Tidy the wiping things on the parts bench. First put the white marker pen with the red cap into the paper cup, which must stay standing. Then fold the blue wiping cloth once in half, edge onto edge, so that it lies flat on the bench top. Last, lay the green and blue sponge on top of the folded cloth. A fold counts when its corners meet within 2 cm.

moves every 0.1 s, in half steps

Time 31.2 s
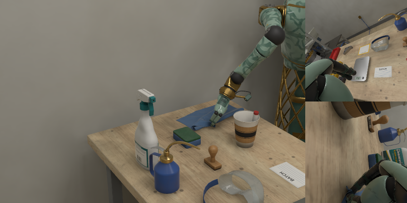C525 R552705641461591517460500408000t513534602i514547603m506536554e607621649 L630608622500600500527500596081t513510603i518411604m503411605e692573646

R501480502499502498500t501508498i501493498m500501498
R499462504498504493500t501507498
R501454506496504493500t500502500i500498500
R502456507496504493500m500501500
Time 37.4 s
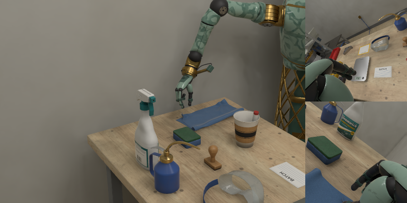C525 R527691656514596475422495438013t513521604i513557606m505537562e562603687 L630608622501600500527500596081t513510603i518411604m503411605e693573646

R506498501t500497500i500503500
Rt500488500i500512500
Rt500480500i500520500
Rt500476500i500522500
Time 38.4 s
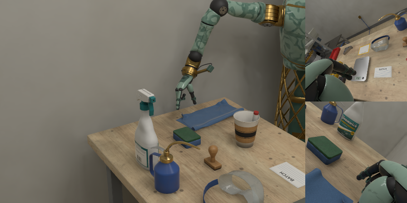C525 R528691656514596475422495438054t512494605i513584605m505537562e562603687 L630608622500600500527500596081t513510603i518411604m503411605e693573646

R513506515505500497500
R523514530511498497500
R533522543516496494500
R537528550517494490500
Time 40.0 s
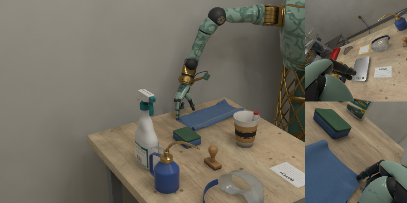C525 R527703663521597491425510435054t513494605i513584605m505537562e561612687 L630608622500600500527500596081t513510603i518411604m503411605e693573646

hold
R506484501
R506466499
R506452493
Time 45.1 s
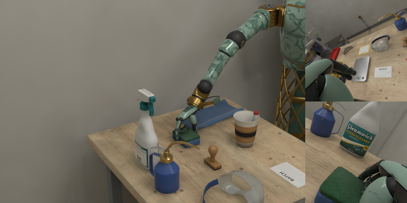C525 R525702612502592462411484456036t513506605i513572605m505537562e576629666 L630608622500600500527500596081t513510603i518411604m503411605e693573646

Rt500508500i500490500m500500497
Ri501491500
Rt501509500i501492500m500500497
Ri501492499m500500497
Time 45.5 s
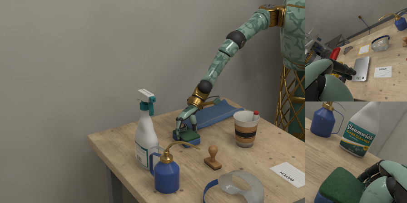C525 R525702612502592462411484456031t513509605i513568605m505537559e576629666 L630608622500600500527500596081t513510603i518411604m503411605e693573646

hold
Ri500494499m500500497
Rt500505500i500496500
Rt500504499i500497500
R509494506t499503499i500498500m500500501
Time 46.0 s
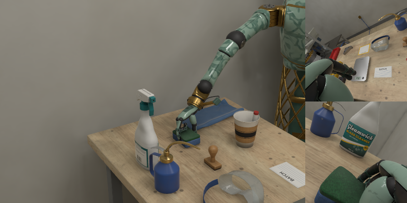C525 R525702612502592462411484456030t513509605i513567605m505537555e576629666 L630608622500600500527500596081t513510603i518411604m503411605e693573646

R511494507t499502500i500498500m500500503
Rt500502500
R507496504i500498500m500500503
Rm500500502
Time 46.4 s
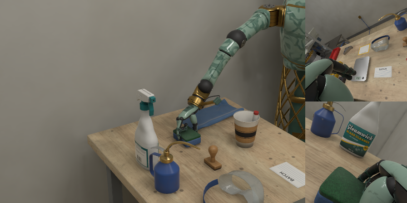C525 R525702613502592462411484456033t513507604i512569605m505537558e576628665 L630608622500600500527500596081t513510603i518411604m503411605e693573646

Rm500500502
R507496506t500506500i500494500m500500501
R511482507t500507500i501493500m500500499
R516464512t500508500m500500498
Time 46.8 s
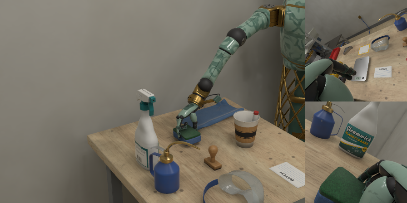C525 R525700613502592462411484457032t513508605i512568605m505537560e576626665 L630608622501600500527500596081t513510603i518411604m503411605e693573646

R522450530500498500500t500506500
R523444551500494500500t500504500i500496500e502428499
R520462577500490500500i500497500e493440513
R519484597502486500500t500503500m500500501
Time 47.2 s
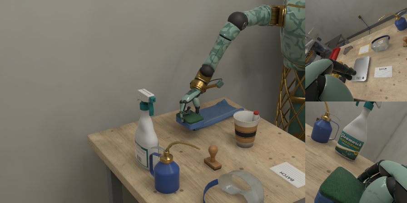C525 R529690626503592462414483452032t513508605i513568606m505537558e576610664 L630608622500600500527500596081t513510603i518411604m503411605e693573646

R518496605500486500500t500503500i500497500
R516500603500486498500i500497500
R516510588500490498500t500503500m500500501
R514518571t500505500i500495500
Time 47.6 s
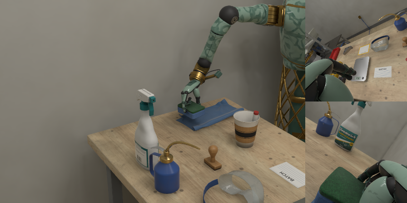C525 R532691647506592462418483445033t513508605i512569606m505536559e569607672 L629608622501600500527500596081t513510603i518411604m503411605e693573646

R512520550t501509499i501491499m500500499
R510516533502498500500t501511499i501490499m500500497
R508508518t500509499
Rt500506500i500494500m500500497
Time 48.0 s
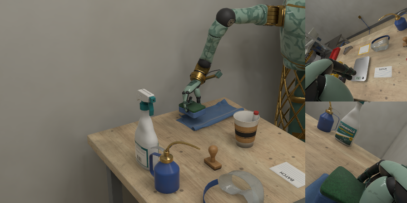C525 R533694653507593463419483444028t513511604i513566605m505537557e567610675 L630608622500600500527500596081t513510603i518411604m503411605e693573646

Ri500495500
Rt500503500i500496500m500501500
Ri500497500m500500502
Rt500503500
R502500500t500503500m500500503
R500500498i500497500
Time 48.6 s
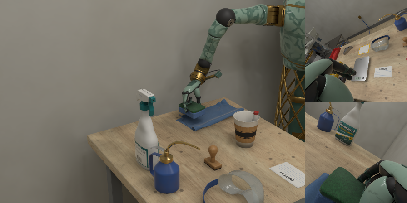C525 R533695653507593463419484444031t513509605i512568606m505537558e567610675 L630608622500600500527500596081t513510603i518411604m503411605e693573646

R500500500t500503500m500500502
Rm500500502
hold
hold
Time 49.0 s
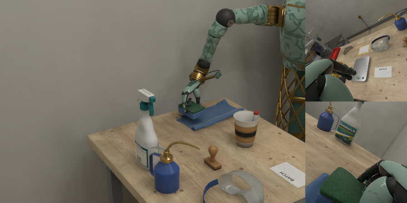C525 R533695653507593463419484444032t512508605i512568606m505537561e567610675 L630608622500600500527500596081t513510603i518411604m503411605e693573646

R504510501
R506524499
R506528501
R504524501
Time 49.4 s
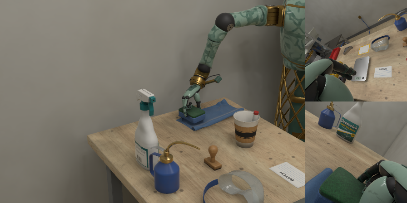C525 R533700653507593463419484444032t512508605i512568606m505537561e566614675 L630608622500600500527500596081t513510603i518411604m503411605e693573646

R504514501
hold
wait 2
Rt500503500i501498500
Rt500497501i500505501m500500501
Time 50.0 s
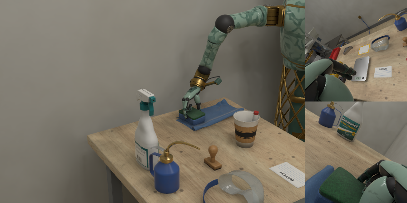C525 R533701652507593463419484444033t512508605i512569606m505537561e566616675 L630608622500600500527500596081t513510603i518411604m503411605e693573646

R503500503t500490500i500512500
Rt500489500i500513499m500500502
Rt501490499i501510498m500500501
Rt501494499i501505499
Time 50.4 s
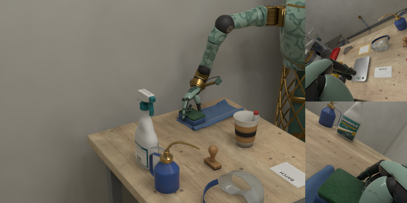C525 R533701653507593463419484444051t512496605i512582605m505537562e566616675 L630608622500600500527500596081t513510603i518411604m503411605e693573646

R504498501t500498500
hold
Rt500501500i500499500
hold
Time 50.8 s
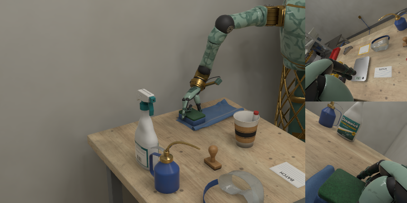C525 R533701653507593463419484444054t512494605i513584605m505537562e566616675 L630608622500600500527500596081t513510603i518411604m503411605e693573646

hold
R504468501
R504436499
R506422493506498501500
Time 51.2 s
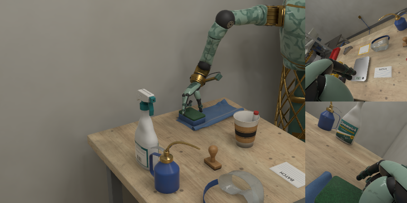C525 R533695652507593463419484444052t513495604i513583605m505537562e567609675 L630608622501600500527500596081t513510603i518411604m503411605e693573646

R508416483512498503500e539422476
R508410475517498504500
R509414471521498505500
R506446483514498503500
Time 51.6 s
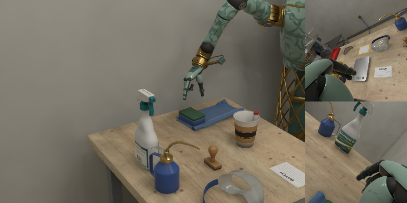C525 R534676647505597475420489441052t513495604i513583605m505537562e578591671 L630608622500600500527500596081t513510603i518411604m503411605e693573646

hold
R501498502500500500500
hold
hold
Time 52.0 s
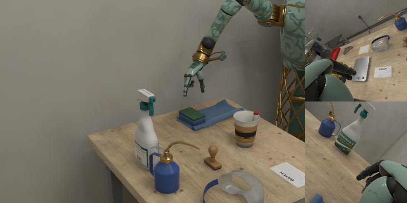C525 R534674647504597477420490441052t513495604i513583605m505537562e579589671 L630608622501600500527500596081t513510603i518411604m503411605e693573646

hold
hold
hold
R503500503
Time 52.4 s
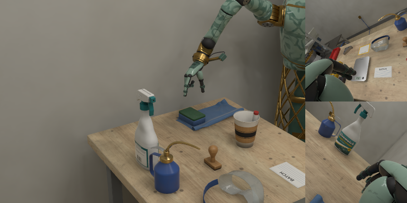C525 R534673647504597477420489441052t513495604i513583605m505537562e579589671 L630608622500600500527500596081t513510603i518411604m503411605e693573646

hold
hold
hold
hold
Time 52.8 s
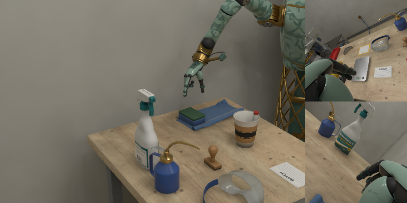C525 R534674647504597477420490441052t513495604i513583605m505537562e579589671 L630608622500600500527500596081t513510603i518411604m503411605e693573646

hold
hold
hold
hold
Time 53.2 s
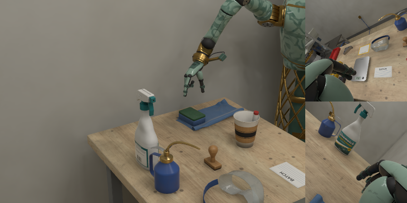C525 R534674647504597477420489441052t513495604i513583605m505537562e579589671 L630608622500600500527500596081t513510603i518411604m503411605e693573646

done
